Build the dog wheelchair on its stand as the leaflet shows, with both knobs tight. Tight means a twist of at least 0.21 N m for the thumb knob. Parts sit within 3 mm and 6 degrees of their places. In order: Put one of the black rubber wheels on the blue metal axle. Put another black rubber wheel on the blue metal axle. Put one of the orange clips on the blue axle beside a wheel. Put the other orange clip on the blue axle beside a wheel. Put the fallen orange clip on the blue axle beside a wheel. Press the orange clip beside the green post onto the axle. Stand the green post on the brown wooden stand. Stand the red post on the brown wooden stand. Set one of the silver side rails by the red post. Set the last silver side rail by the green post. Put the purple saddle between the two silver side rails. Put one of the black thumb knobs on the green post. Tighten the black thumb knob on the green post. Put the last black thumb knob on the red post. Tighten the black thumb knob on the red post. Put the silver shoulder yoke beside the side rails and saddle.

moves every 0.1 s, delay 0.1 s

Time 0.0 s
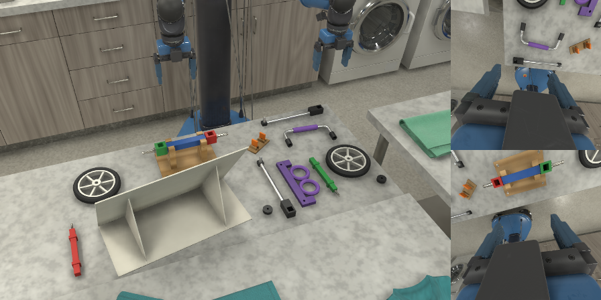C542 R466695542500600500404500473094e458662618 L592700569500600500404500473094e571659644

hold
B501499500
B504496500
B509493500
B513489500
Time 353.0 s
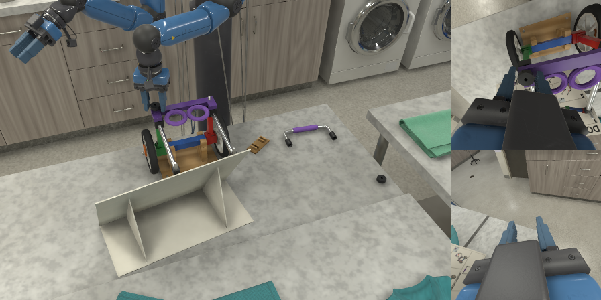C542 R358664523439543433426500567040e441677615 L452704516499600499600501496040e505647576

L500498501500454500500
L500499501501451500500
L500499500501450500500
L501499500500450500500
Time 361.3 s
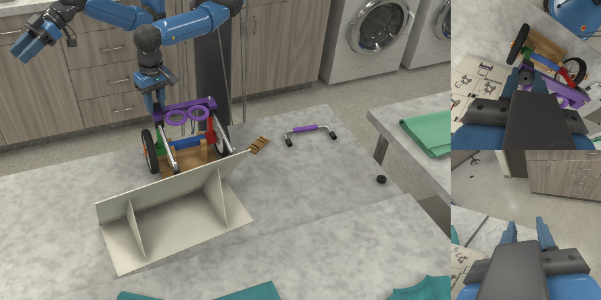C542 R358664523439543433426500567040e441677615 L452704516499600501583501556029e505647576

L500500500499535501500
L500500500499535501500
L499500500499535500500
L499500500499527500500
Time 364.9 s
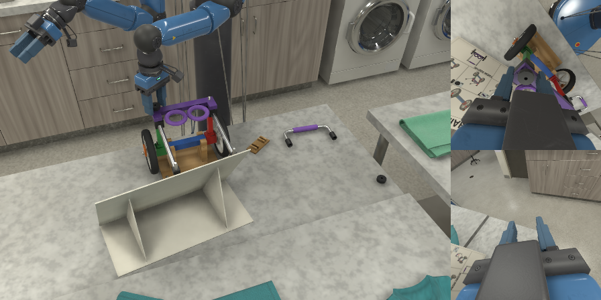C542 R358664523439543433426500567040e441677615 L452704516498600500554501584045e505647576

L500500500501470500500
L500499500500470500500
L500499500500471500500
L500500501501471500500
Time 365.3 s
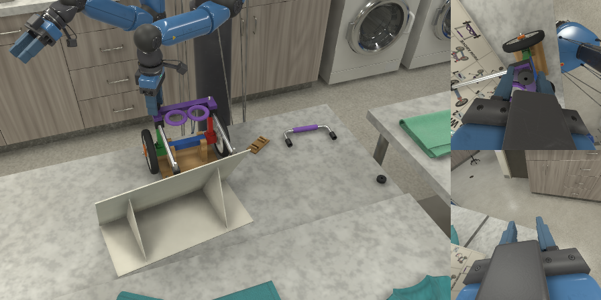C542 R358664523439543433426500567040e441677615 L452704516498600500511500599045e505647576

L500500500501470500500
L500500500500470500500
L500500500500470500500
L500500500501470500500
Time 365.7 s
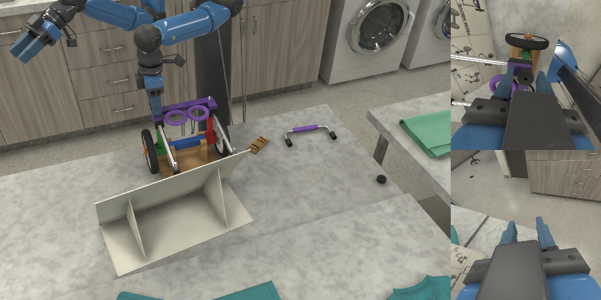C542 R358664523439543433426500567040e441677615 L452704516498600500466500594045e505647576

L500499500501470500500
L501499500500470500500
L501500501500470500500
L500500501501470500500
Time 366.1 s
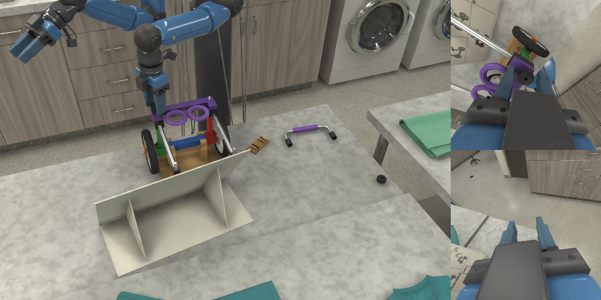C542 R358664523439543433426500567040e441677615 L452704516498600500427499568045e505647576

L500500501501470500500
L500500500500470500500
L500500500500471500500
L500499500500477500500
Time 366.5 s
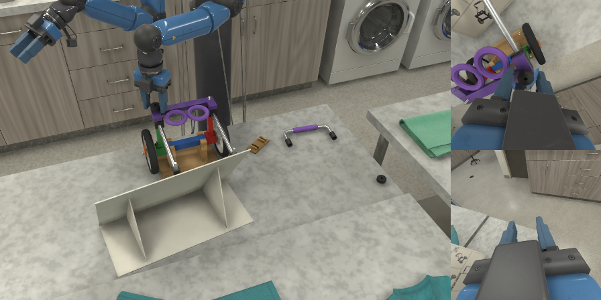C542 R358664523439543433426500567040e441677615 L452704516498600500404499528045e505648576

L500499500500489500500
hold
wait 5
L500500500500500500496
hold
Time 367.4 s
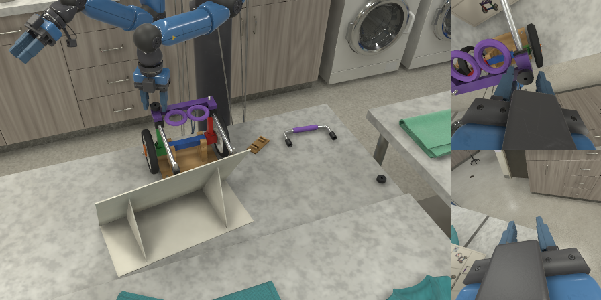C542 R358664523439543433426500567040e441677615 L452704516498600500401499513045e505648576

hold
L500500500500500500496
hold
L501499501500500500496
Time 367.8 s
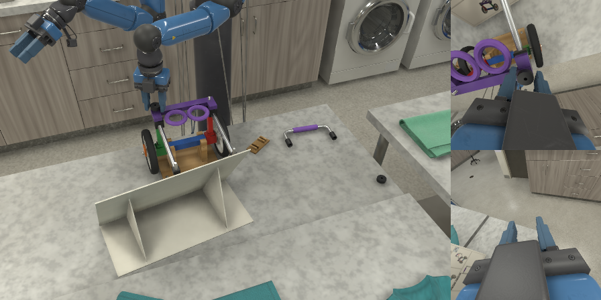C542 R358664523439543433426500567040e441677615 L452704516499600500401499513037e505647576

hold
L500500500500500500496
hold
L500500500500500500496
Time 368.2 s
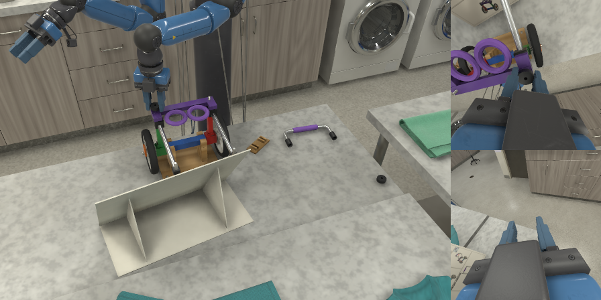C542 R358664523439543433426500567040e441677615 L452704516498600500401499513030e505647576

hold
hold
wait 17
L500500500500509500500
L500500500500525500500
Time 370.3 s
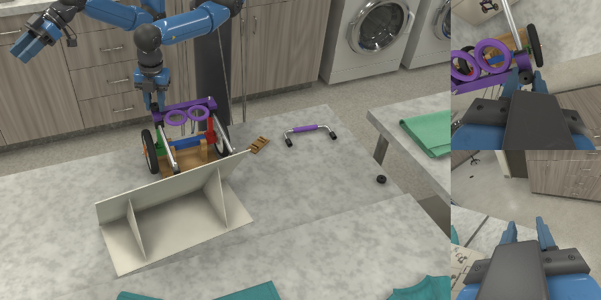C542 R358664523439543433426500567040e441677615 L452704516499600500401499513029e505647576

L500500500500535500500
L500500500499538500500
L500500500499539500500
L500500500499539500500
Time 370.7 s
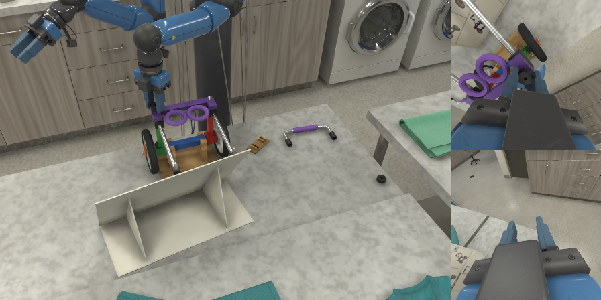C542 R358664523439543433426500567040e441677615 L452704516498600500418499557029e505647576

L500500500499539500500
L500500500499539500500
L501500500499539500500
L501500500499539500500
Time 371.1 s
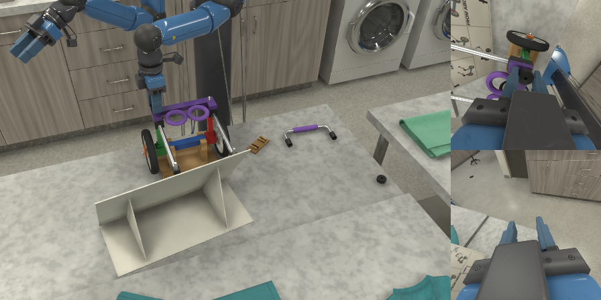C542 R358664523439543433426500567040e441677615 L452704516498600500465499593029e505647576

L500500500499538500500
L500500500499538500500
L500500500499539500500
L500500500499539500500
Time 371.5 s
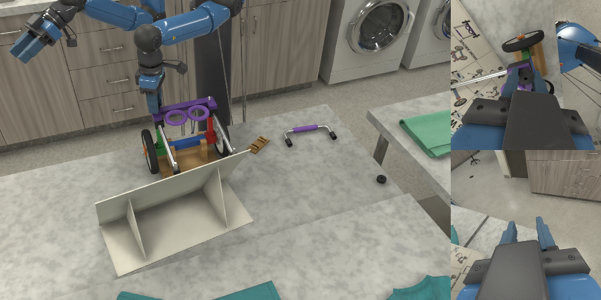C542 R358664523439543433426500567040e441677615 L452704516498600501523500597029e505647576

L500500500499539500500
L500500500499539500500
L500500500499539500500
L500500500499539501500
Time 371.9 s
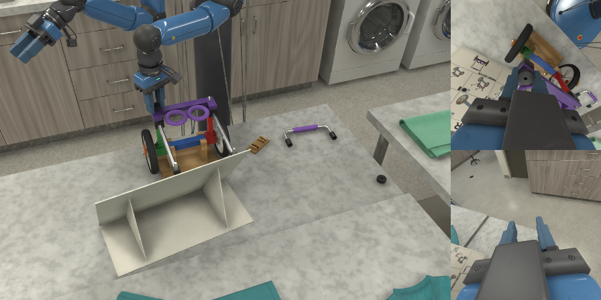C542 R358664523439543433426500567040e441677615 L452704516499600501574500567029e505647576

L500500500499538501500
L500500500499538501500
L500500500499539500500
L500500500499530500500
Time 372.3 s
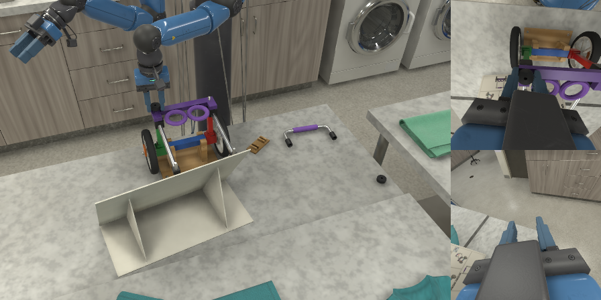C542 R358664523439543433426500567040e441677615 L452704516499600501599501514029e505647576

L500500500500514501500
hold
hold
L500500500500500500516
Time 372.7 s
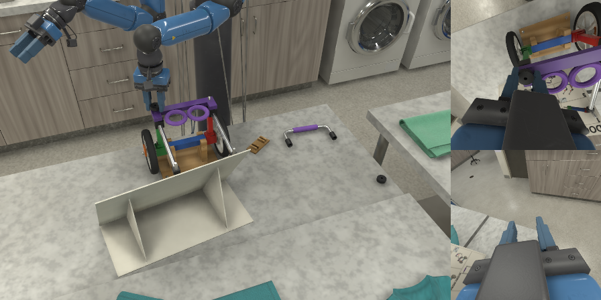C542 R358664523439543433426500567040e441677615 L452704516499600500599501486029e505647576

hold
hold
hold
hold
hold
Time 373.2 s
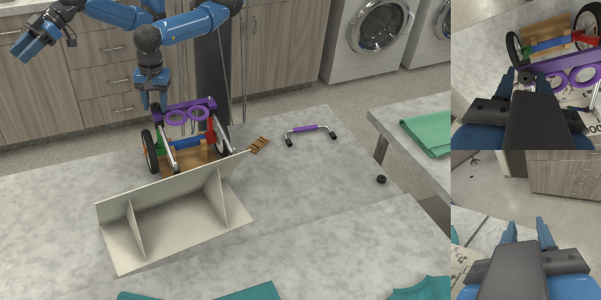C542 R358664523439543433426500567040e441677615 L452704516499600500599501486045e505647576

hold
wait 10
L500499500500493500500
L500499500500481500500
L500500501500473500500
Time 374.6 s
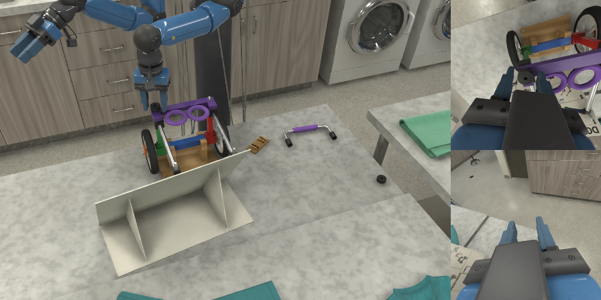C542 R358664523439543433426500567040e441677615 L452704516499600500600501495045e505647576

L500500501501470500500
L500500500501470500500
L501500500500470500500
L500500500500470500500
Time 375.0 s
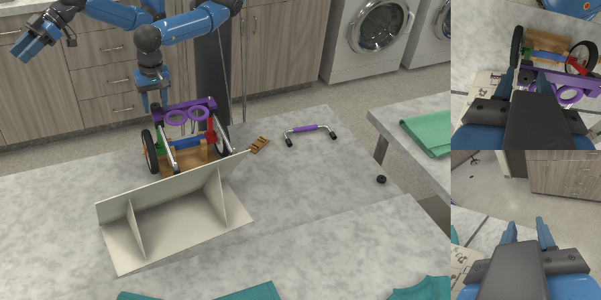C542 R358664523439543433426500567040e441677615 L452704516499600501592501540045e505647576

L500499500501470500500
L500499500501470500500
L500500500500470500500
L500500500500470500500
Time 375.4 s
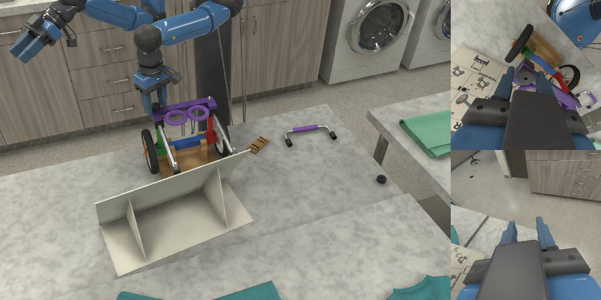C542 R358664523439543433426500567040e441677615 L452704516498600501564501577045e505647576

L500500501500471500500
L500500501501470500500
L500500501501470500500
L500499500500470500500
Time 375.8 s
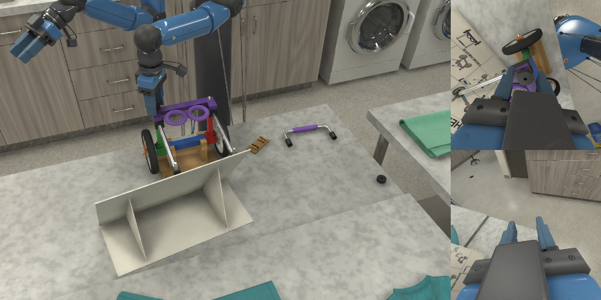C542 R358664523439543433426500567040e441677615 L452704516498600500523500597045e505647576

L500499500500470500500
L500500500501470500500
L501500500501470500500
L501500500500470500500
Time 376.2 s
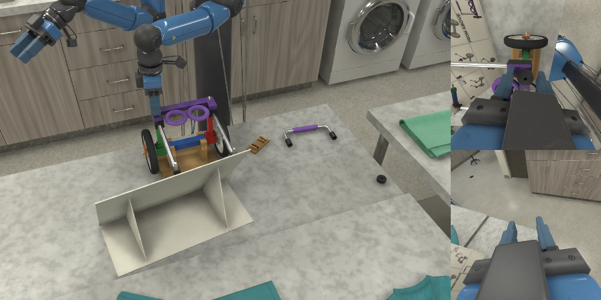C542 R358664523439543433426500567040e441677615 L452704516498600500476499597045e505647576

L500500500500470500500
L500500500501471500500
L500499500501471500500
L500499501500470500500
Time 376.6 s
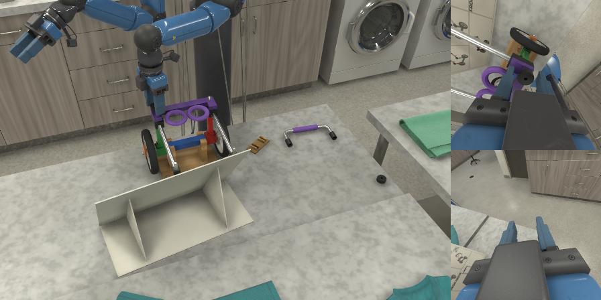C542 R358664523439543433426500567040e441677615 L452704516498600500436499577045e505647576

L500500501500470500500
L500500501501470500500
L500500500501470500500
L500500499500470500500
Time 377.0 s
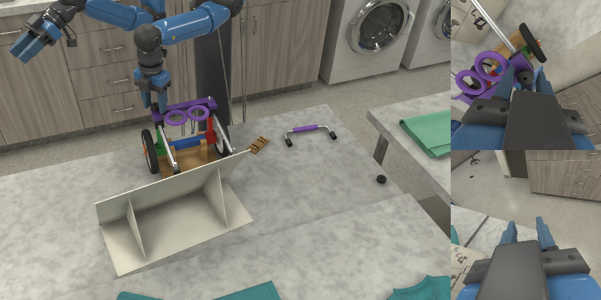C542 R358664523439543433426500567040e441677615 L452704516498600500408499539045e505648576

L500499500500477500500
L500499500500490500500
hold
hold
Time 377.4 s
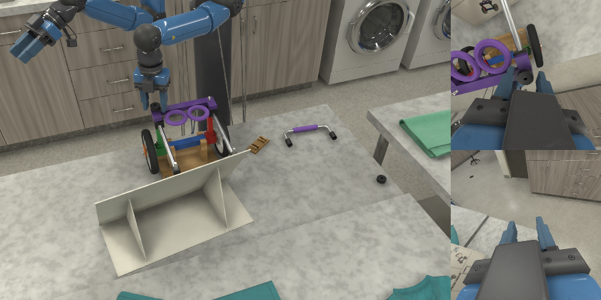C542 R358664523439543433426500567040e441677615 L452704516499600500401499514045e505647576

L500500501
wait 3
L500500500500500500496
hold
hold
L501499500500500500496
hold
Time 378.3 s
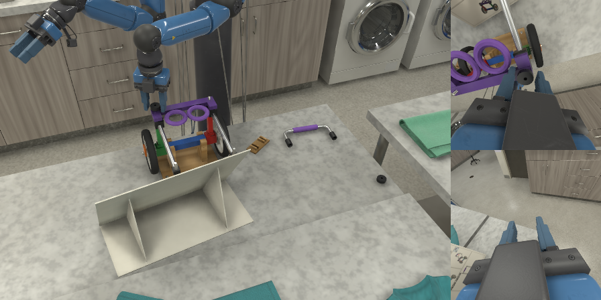C542 R358664523439543433426500567040e441677615 L452704516499600500401499514041e505647576

L500500501500500500496
hold
L500500500500500500496
hold
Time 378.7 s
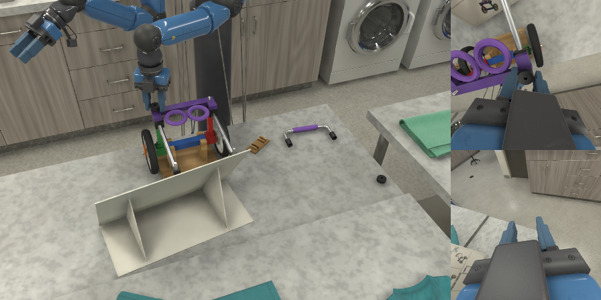C542 R358664523439543433426500567040e441677615 L452704516499600500401499514033e505648577

L500499500500500500496
hold
hold
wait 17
L500499500500509501500
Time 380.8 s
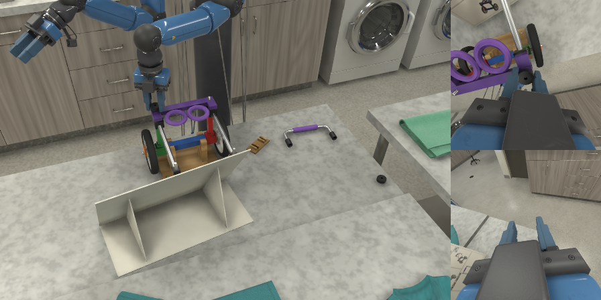C542 R358664523439543433426500567040e441677615 L452704516499600500401499514029e505648576

L500499500500524501500
L500500500499535500500
L500500500499539500500
L500499500499539500500
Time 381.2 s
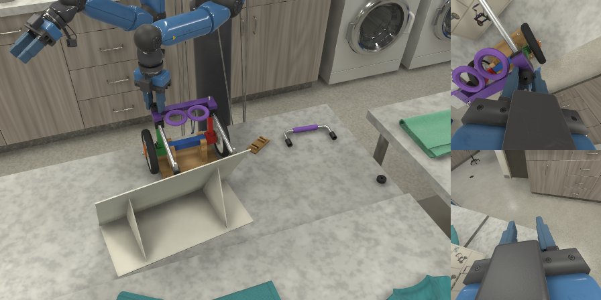C542 R358664523439543433426500567040e441677615 L452704516498600500411499545029e506648576

L500499500499538500500
L500500500499538500500
L500500500499539500500
L500500500499539500500
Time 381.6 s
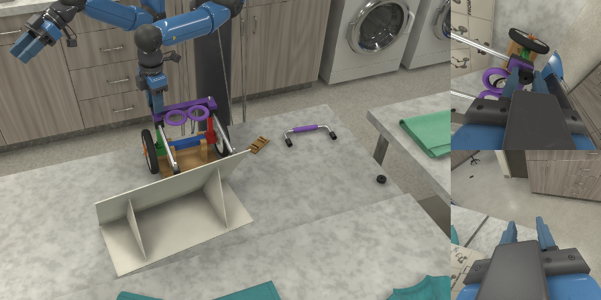C542 R358664523439543433426500567040e441677615 L452704516498600500451499587029e506648576

L500499500499539500500
L500499500499539500500
L500499500499538500500
L500500500499538500500
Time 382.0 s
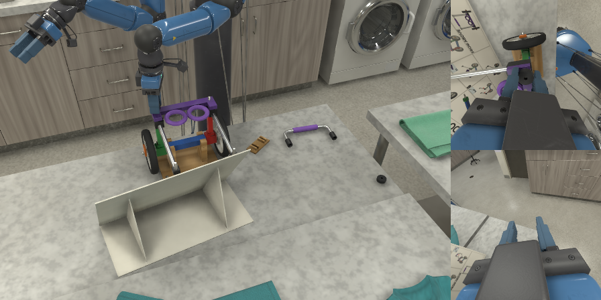C542 R358664523439543433426500567040e441677615 L452704516498600501509499600029e506647576

L500500500499539500500
L500500500499539500500
L500500500499539500500
L500500500499539501500
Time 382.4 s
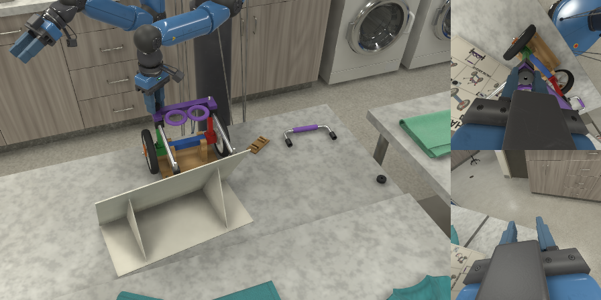C542 R358664523439542433426500567040e441677615 L452704516499600501563500577029e505647576

L500499500499539501500
L500499500499538501500
L500499500499538500500
L500499500499539500500
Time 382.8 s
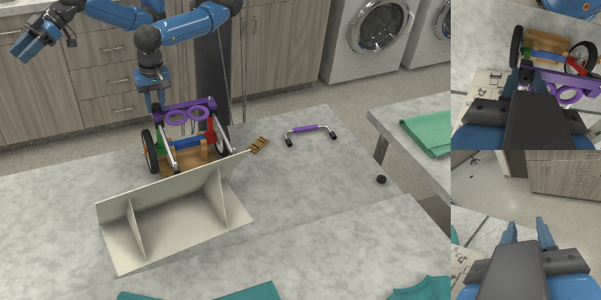C542 R358664523439543433426500567040e441677615 L452704516499600501596501528029e505647576

L500499500499530501500
L500499500499514501500
L500499500500503500500
hold
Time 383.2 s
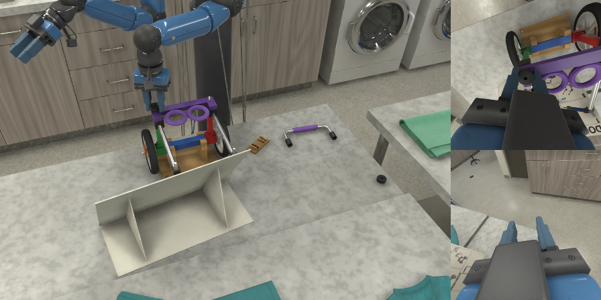C542 R358664523439543433426500567040e441677615 L452704516499600500599501486029e505647576

hold
L500500500500500500516
hold
hold
hold
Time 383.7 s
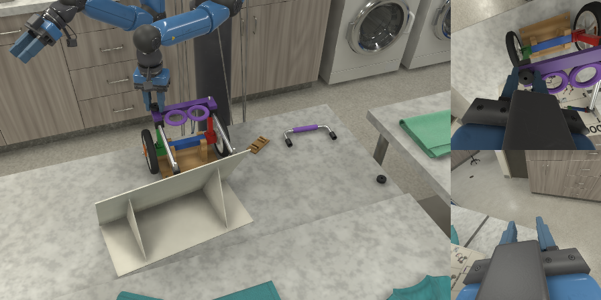C542 R358664523439542433426500567040e441677615 L452704516499600500599501486032e505647576

hold
hold
hold
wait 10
L500499501500493500500
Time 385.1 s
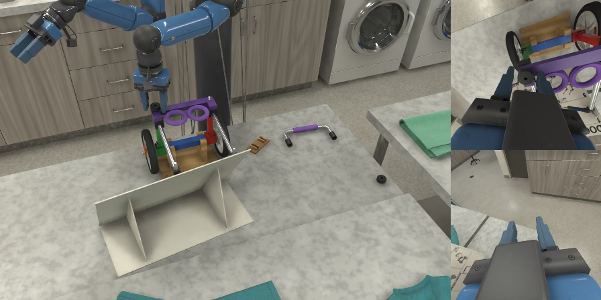C542 R358664523439543433426500567040e441677615 L452704516499600500599501486045e505647576

L500499501500481500500
L500500501500473500500
L501500500501470500500
L501500500501470500500
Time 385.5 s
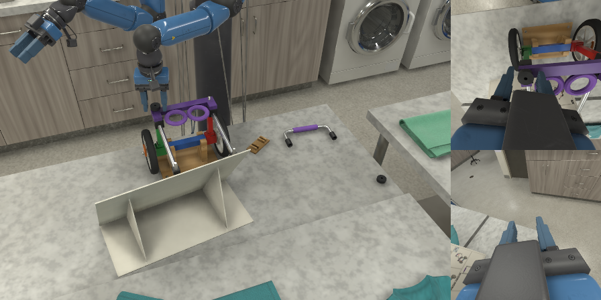C542 R358664523439543433426500567040e441677615 L452704516499600500599501511045e505647576

L500499500500470500500
L500500501500470500500
L500500500501470500500
L500500500501470500500
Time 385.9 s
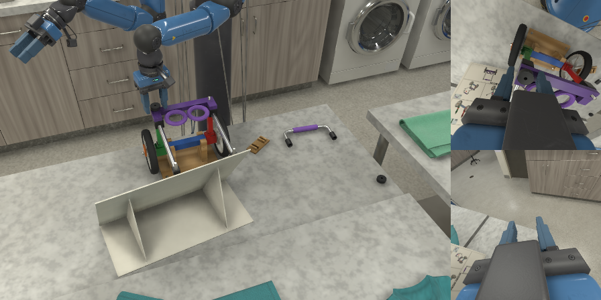C542 R358664523439543433426500567040e441677615 L452704516499600500584501555045e505647576

L500499500500470500500
L500499500500470500500
L500500500500470500500
L500500501501470500500
